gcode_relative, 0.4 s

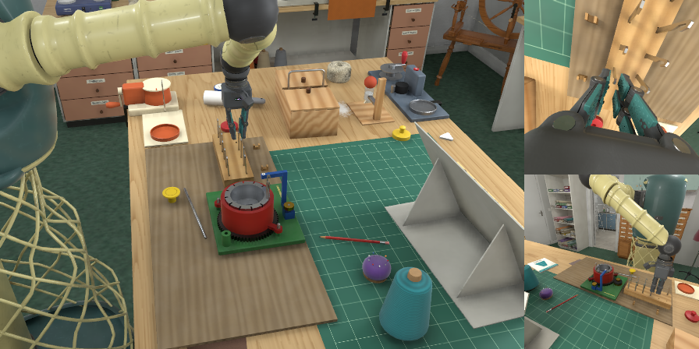R 671 7 104, 0 0 -100, -98 18 0, 16. Base. Camera 219 -1276 919, 31 75 -58, 92 -38 0

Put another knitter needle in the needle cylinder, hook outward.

G91 G1 X-0.7 Y-0.3 Z-0.5 A0.0 B0.0 C0.0 S0.0
